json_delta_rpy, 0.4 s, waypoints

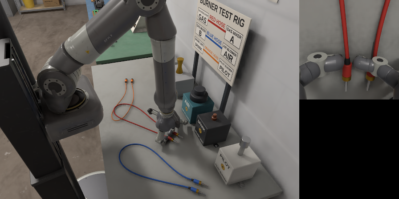R 435 -107 6, 10 5 -99, 90 41 11, 13, tips 0 -20 158, 30 122 160, 0 17 160, -30 122 160. Base. Camera 60 -673 804, 34 69 -64, 89 -46 -2

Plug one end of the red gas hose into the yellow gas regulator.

{"arm": {"position": {"x": 0.1, "y": 0.1, "z": -0.3}, "grip": 0.00, "thumb": {"thumb_x": 0.0, "thumb_y": 5.7, "thumb_z": 0.1}, "index": {"index_x": 0.0, "index_y": 3.3, "index_z": -3.1}, "middle": {"middle_x": 0.0, "middle_y": -8.0, "middle_z": 0.0}, "ring": {"ring_x": 0.0, "ring_y": 3.3, "ring_z": -3.1}}, "base": {"forward": 0.1, "left": 0.0, "turn_left": 0.0}}
